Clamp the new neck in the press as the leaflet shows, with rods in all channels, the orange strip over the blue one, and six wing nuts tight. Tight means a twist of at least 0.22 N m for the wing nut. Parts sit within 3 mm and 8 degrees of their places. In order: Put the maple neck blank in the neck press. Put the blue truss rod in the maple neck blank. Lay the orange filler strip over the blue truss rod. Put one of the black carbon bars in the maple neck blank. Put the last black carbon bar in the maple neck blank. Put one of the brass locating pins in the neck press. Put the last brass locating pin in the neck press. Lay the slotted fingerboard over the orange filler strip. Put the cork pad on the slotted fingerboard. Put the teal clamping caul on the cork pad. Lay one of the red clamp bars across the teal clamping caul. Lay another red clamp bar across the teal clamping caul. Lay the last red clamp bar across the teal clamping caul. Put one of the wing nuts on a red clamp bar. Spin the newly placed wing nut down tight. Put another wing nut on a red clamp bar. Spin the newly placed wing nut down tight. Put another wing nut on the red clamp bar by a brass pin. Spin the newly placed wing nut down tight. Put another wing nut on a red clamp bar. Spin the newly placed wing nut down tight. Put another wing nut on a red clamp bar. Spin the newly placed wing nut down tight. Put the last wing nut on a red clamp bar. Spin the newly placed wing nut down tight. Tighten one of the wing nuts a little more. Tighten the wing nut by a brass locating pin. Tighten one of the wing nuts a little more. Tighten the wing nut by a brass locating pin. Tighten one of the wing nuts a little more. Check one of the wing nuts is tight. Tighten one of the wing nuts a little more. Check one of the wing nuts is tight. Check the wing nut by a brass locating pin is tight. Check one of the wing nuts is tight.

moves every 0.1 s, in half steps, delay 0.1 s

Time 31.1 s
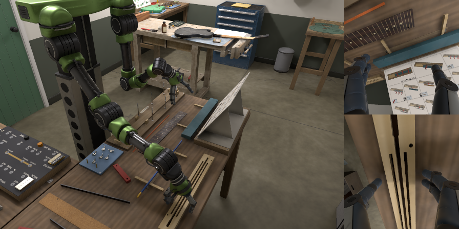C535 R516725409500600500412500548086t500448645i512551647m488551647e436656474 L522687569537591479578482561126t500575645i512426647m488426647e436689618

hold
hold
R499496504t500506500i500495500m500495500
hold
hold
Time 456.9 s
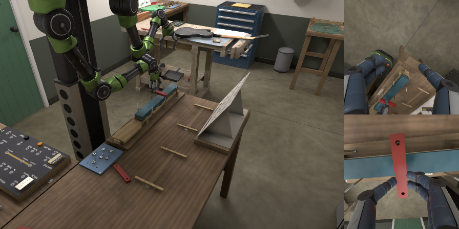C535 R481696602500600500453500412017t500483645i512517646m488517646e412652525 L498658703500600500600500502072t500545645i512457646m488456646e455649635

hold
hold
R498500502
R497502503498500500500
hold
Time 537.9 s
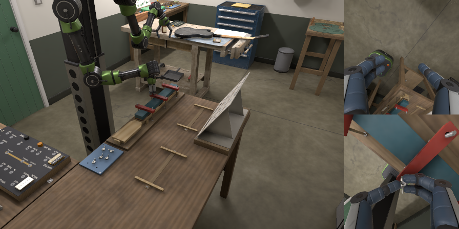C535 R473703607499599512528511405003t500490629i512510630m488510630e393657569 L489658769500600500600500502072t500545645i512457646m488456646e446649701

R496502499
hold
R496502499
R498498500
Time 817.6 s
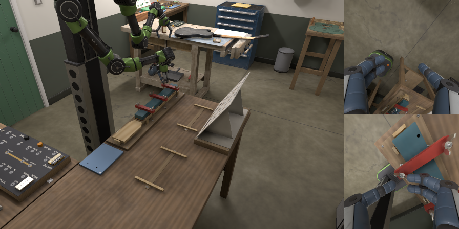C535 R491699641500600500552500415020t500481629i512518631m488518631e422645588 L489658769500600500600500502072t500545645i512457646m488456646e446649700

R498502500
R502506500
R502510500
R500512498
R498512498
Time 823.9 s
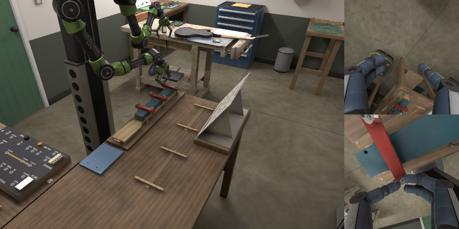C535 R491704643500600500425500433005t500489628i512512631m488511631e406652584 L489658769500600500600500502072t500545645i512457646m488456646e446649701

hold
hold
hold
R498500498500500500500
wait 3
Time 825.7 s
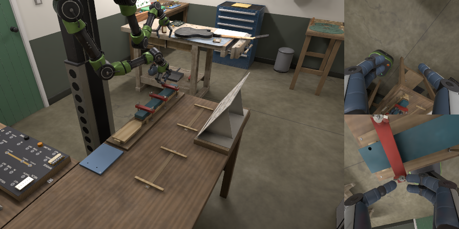C535 R491701643500600499434500425019t500481630i512517631m488517631e406652584 L489658769500600500600500502072t500545645i512457646m488456646e446649701

R493482484500466500500i500501500
R488488473500460502500t500501500
R484492462500456502500
R478492452500454500500i500499500
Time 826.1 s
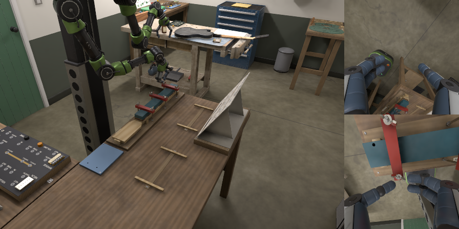C535 R490699640500600499450499413021t500480630i512519631m488518631e407652583 L489658769500600500600500502072t500545645i512457646m488456646e446649701

R476494443500454500500
R473496438502456500500
R472498434500456500500
R472500432500456500500
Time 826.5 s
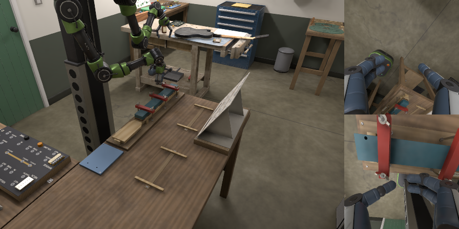C535 R487698631501600500475500403020t500481630i512518631m488518631e404654579 L489658769500600500600500502072t500545645i512457646m488456646e446649701

R472500432500454502500
R472500434500454502500
R473498436500456502500
R475500441500456500500
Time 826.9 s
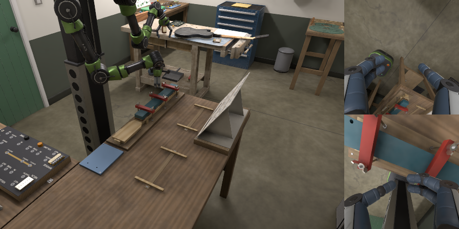C535 R482698620501600500501500400020t500481630i512518631m488518631e402655575 L489658769500600500600500502072t500545645i512457646m488456646e446649701

R476502445500456500500
R478504454500454500500
R480504463500454502500
R484508472500456502500
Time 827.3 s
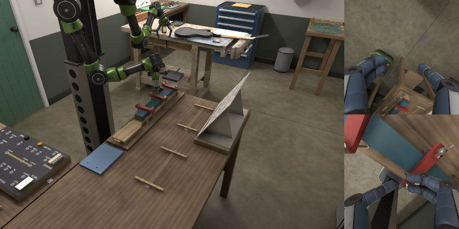C535 R479698611501600500527500404020t500481630i512518631m488518631e400655572 L489658769500600500600500502072t500545645i512457646m488456646e446649701

R488510483500458502500
R492508492500470500500
hold
hold
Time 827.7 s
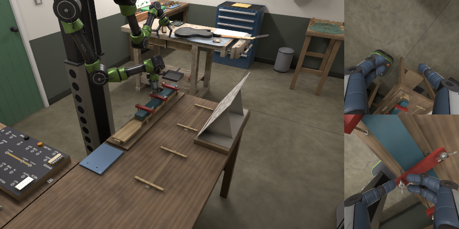C535 R477700608501600500547500412020t500481630i512518631m488518631e402655572 L489658769500600500600500502072t500545645i512457646m488456646e446649701

hold
hold
R497500497
R497504493
R498506491
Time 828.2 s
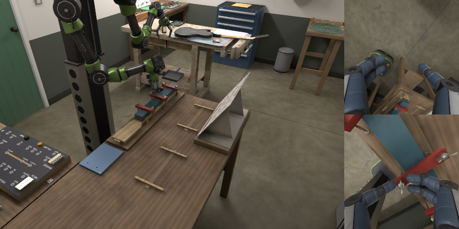C535 R477700608501600500548500412020t500481630i512518631m488518631e402655572 L489658769500600500600500502072t500545645i512457646m488456646e446649701

R500510492
R499512494
R497514495
R497512497
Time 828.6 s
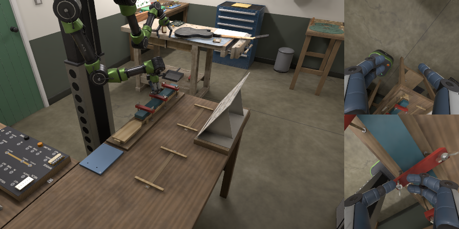C535 R477702607501600500548500412020t500481630i512518631m488518631e402655572 L489658769500600500600500502072t500545645i512457646m488456646e446649701

R496510499
R498508500
hold
hold
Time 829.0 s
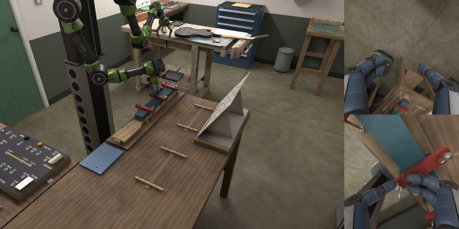C535 R477704607500600500548500412020t500481630i512518631m488518631e401655572 L489658769500600500600500502072t500545645i512457646m488456646e446649701

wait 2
R499498496498502500500
R501498494498504500500
R502498492500512500500
R500498490500518500500
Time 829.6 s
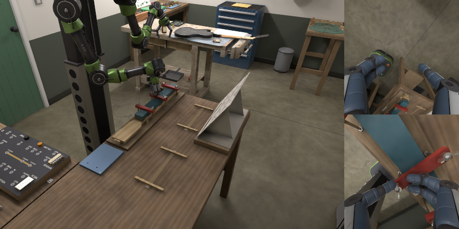C535 R477704606501600500547499412020t500481630i512518631m488518631e401655572 L489658769500600500600500502072t500545645i512457646m488456646e446649701

R498500489500522500500
R498500491500524500500
R498500491500526500500t500502499
R498500491500526500500t500503499
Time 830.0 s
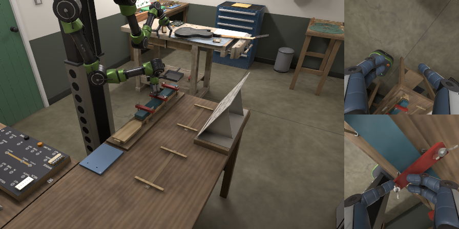C535 R478704605500600500537499407022t500479630i512518631m488518631e400656571 L489658769500600500600500502072t500545645i512457646m488456646e446649701

R498500489500526500500
R498500489500526498500t500504498
R498500489500526498500t500505498
R496500489500526500500
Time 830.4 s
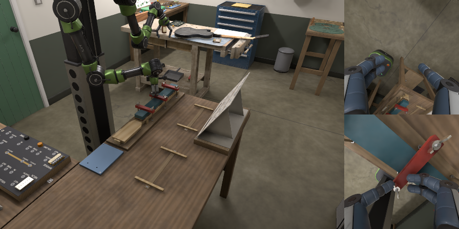C535 R477704605500600500523499403023t500478630i512518631m488518631e397656570 L489658769500600500600500502072t500545645i512457646m488456646e446649701

R497500487500526500500t500506498
R497498487500526500500
R497498487500526500500t500507497
R496500489500526500500
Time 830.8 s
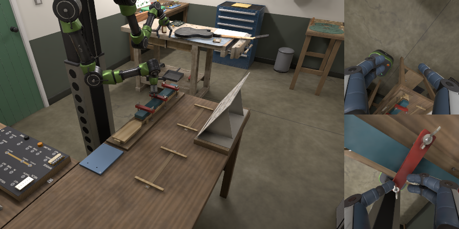C535 R477704604500600499508499400022t500479630i512518631m488518631e394657570 L489658769500600500600500502072t500545645i512457646m488456646e446649701

R494500488500526500500
R494500488500526500500t500508497
R494498488500526498500t500508496
R494498490500526498500
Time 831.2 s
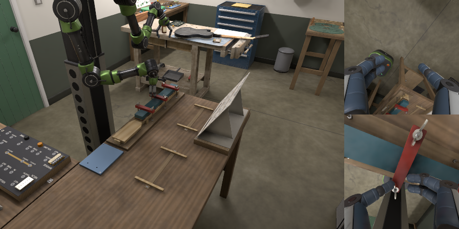C535 R477704603500600499493499400022t500479630i512518631m488518631e391657569 L489658769500600500600500502072t500545645i512457646m488456646e446649701

R492500490500526500500t500508496
R492500490500526500500t500509496
R492500488500526500500
R490500490500526500500
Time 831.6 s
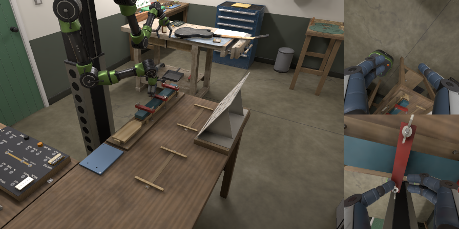C535 R476704602500600499479499402022t500479630i512518631m488518631e388658568 L489658769500600500600500502072t500545645i512457646m488456646e446649701

R490500490500526500500t500509495
R490500490500526498500
R489500487500526498500
R488500489502526500500t500510495
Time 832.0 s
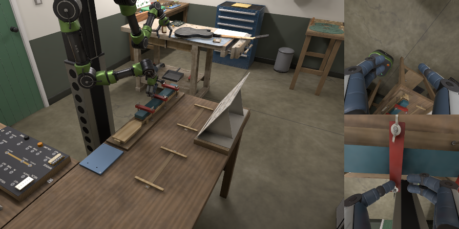C535 R476704602500600499464499407021t500480630i512518631m488518631e385658568 L489658769500600500600500502072t500545645i512457646m488456646e446649700

R488498489502526500500
R488498489500526500500
R486498491500526500500
R486500491500526500500
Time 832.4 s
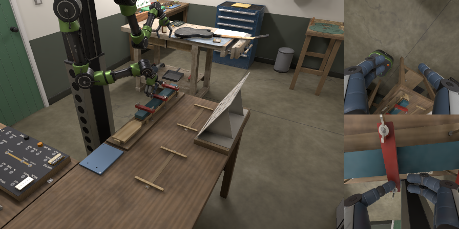C535 R475704601500600499451499413021t500480630i512518631m488518631e382658567 L489658769500600500600500502072t500545645i512457646m488456646e446649700

R485500493500526500500
R485500493500526498500
R483500492500526498500t500511495
R483500492500526500500
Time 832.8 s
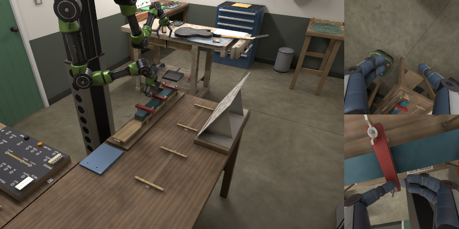C535 R474704601500600499438499421021t500480630i512518631m488518631e379658567 L489658769500600500600500502072t500545645i512457646m488456646e446649700

R483498492500526500500
R483498494500524500500t500511494
R483500494500524500500
R481500494500526500500t500512494
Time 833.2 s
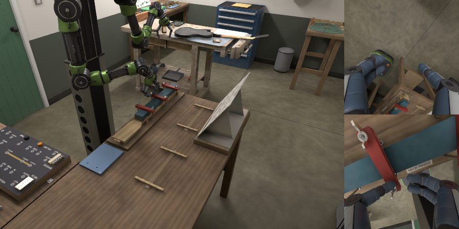C535 R473704601500600499427499431021t500480630i512518631m488518631e377658566 L489658769500600500600500502072t500545645i512457646m488456646e446649700

R481500496500526500500
R481500496500524500500
R482500496500516500500t500512493
Rt500513493
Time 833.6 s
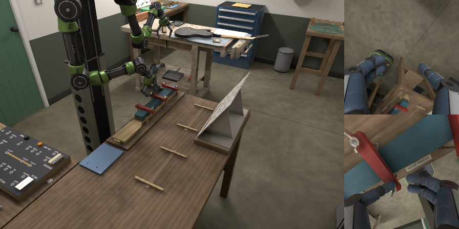C535 R472704601500600499418499443021t500480630i512518631m488518631e375658565 L489658769500600500600500502072t500545645i512457646m488456646e446649700

hold
hold
hold
R497500495502496498500
R507500497502492498500t500513492
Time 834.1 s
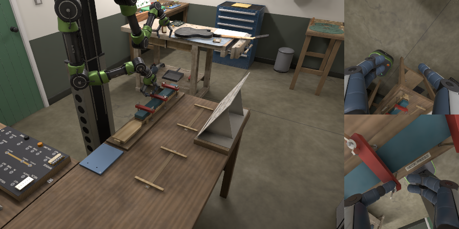C535 R471704601500600499416499446021t500480630i512518631m488518631e375658565 L489658769500600500600500502072t500545645i512457646m488456646e446649700

R509492498500488500500
R507482497500484500500
R503474497500480500500t500507496
R502472498500476500500t500503499
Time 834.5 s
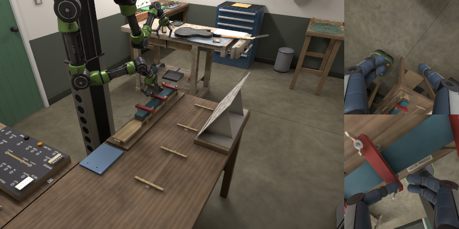C535 R473703601500600499419499441013t500488625i512518631m488518631e377658566 L489658769500600500600500502072t500545645i512457646m488456646e446649700

R507474497500468500500t500501500
R517478496500462498500t500492505
R529486490500456498500t500491505
R540492485500454500500t500492504
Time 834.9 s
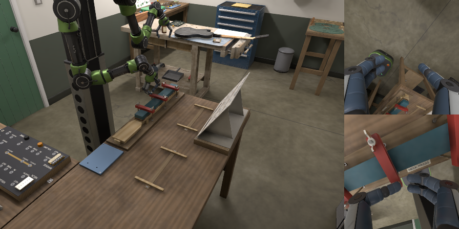C535 R475699600500600499430499429011t500490625i512518631m488518631e380658567 L489658769500600500600500502072t500545645i512457646m488456646e446649701

R550494479502452500500t500495502
R557494476502452500500
R560496473500452500500
R562498473500454500500
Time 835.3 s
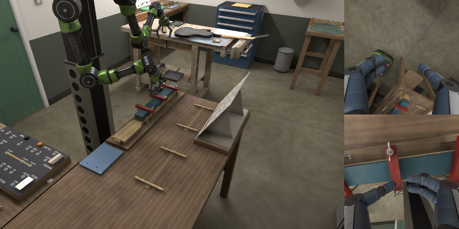C535 R483698598500600499452500412019t500481629i512518631m488518631e390657568 L489658769500600500600500502072t500545645i512457646m488456646e446649701

R564500473500454500500
R563500477500454500500
R556500480500454500500
R549500484500452500500
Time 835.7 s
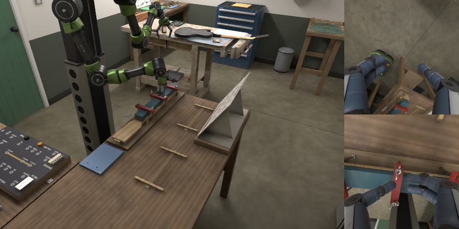C535 R494698593500600499477499403020t500481629i512518631m488518631e404655569 L489658769500600500600500502072t500545645i512457646m488456646e446649701

R537504490500452500500
R528506494500456500500
R515506499500470500500
R506502499500484500500
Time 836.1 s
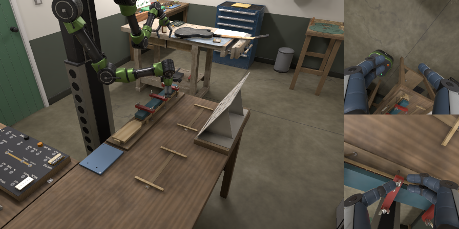C535 R501699591500600499504499400020t500481629i512518631m488518631e415651569 L489658769500600500600500502072t500545645i512457646m488456646e446649701

hold
hold
hold
hold
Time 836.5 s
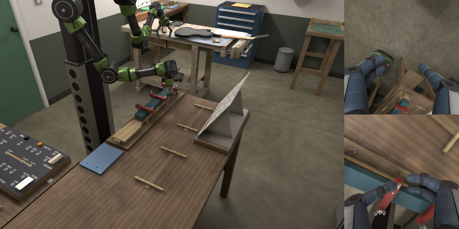C535 R502699591500600499511499401020t500481629i512518631m488518631e418650569 L489658769500600500600500502072t500545645i512457646m488456646e446649701

R495502497
R494506492
R494510490
R496512491
R495512495
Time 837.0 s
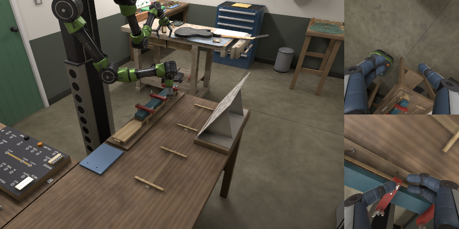C535 R502700590500600499511499401020t500481629i512518631m488518631e417650569 L489658769500600500600500502072t500545645i512457646m488456646e446649701

R495514497
R497514497
R497512497
R498508498
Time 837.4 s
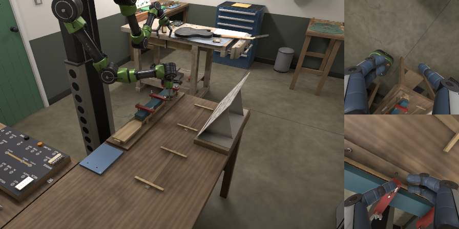C535 R501703590500600499511499401020t500481629i512518631m488518631e417650568 L489658769500600500600500502072t500545645i512457646m488456646e446649701

R498504500
R498502500
hold
hold
hold
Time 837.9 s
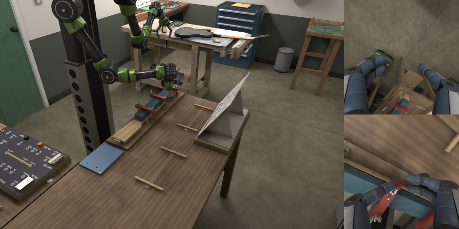C535 R502704590500600499511499401020t500481629i512518631m488518631e417650568 L489658769500600500600500502072t500545645i512457646m488456646e446649701

R497498497
R493498494
R492498492500504498500
R488498491500516498500
R486500491500526500500
R485500493500534500500
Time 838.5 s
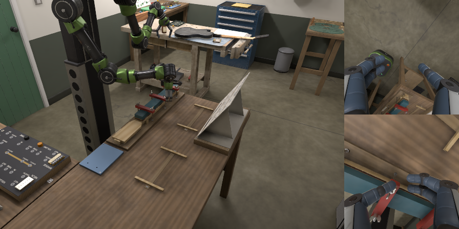C535 R501704589501600499509499400020t500480629i512518631m488518631e415651568 L489658769500600500600500502072t500545645i512457646m488456646e446649701

R485500493500536500500t500501500
R485500493500536500500
R483500492500536500500t500503499
R483500494500536500500
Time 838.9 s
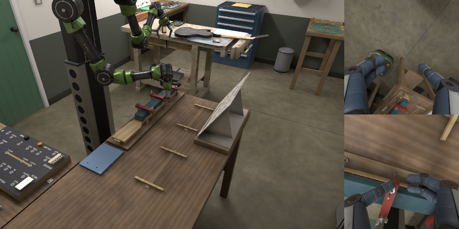C535 R500704588501600499489499401022t500479630i512518631m488518631e411652568 L489658769500600500600500502072t500545645i512457646m488456646e446649701

R483500494500536500500
R482502496500536500500t500504499
R484500496500530500500t500505498
hold
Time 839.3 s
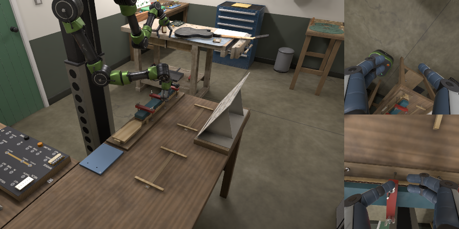C535 R498704587500600499468499405022t500479630i512518631m488518631e406654568 L489658769500600500600500502072t500545645i512457646m488456646e446649701

R488500497500508500500t500505498
Rt500506498
hold
Rt500506497
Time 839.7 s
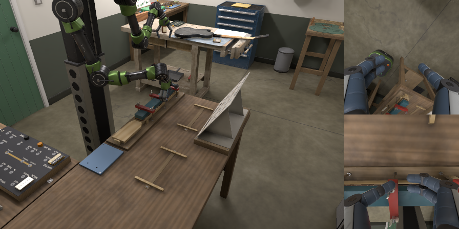C535 R498704587500600499460499408021t500479630i512518631m488518631e404655568 L489658769500600500600500502072t500545645i512457646m488456646e446649701

hold
hold
hold
R492500498500500500500
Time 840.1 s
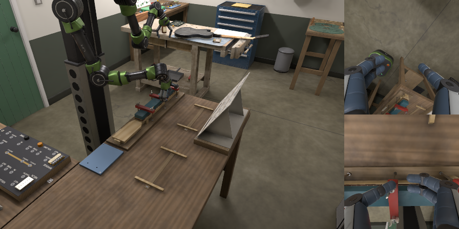C535 R498704587500600499460499408020t500480630i512518631m488518631e404655568 L489658769500600500600500502072t500545645i512457646m488456646e446649701

R488500497500508500500
R486500497500518500500t500505497
R482500498500524500500
R482500498500528500500
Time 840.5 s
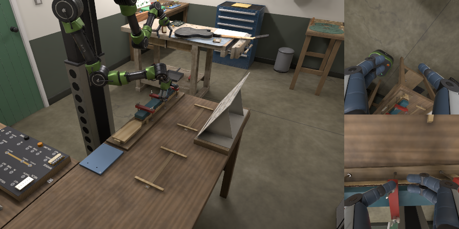C535 R497704587500600499456499410020t500481630i512518631m488518631e403655568 L489658769500600500600500502072t500545645i512457646m488456646e446649701

R482500498500528500500
R482500498500528498500
R482500500500528498500
R481500502500528500500t500506498
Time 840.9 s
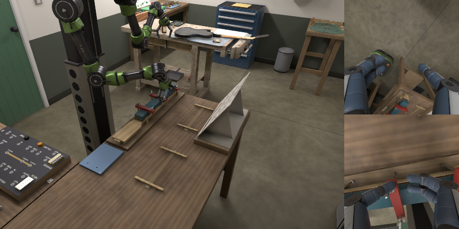C535 R496704587500600499442499419020t500480629i512518631m488518631e399656568 L489658769500600500600500502072t500545645i512457646m488456646e446649701

R483500502500528500500
R483500502500528500500
R481500504500528500500t500506497
R481500504500530500500
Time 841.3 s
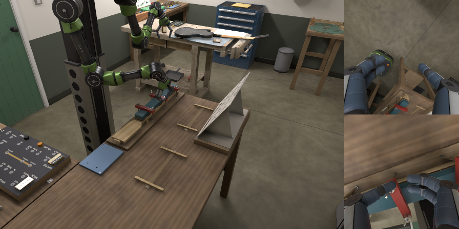C535 R495704587500600499429499429020t500481630i512518631m488518631e396656568 L489658769500600500600500502072t500545645i512457646m488456646e446649701

R481500504500530500500
R480500506500528500500
R480500506500528500500
R482500508500528500500
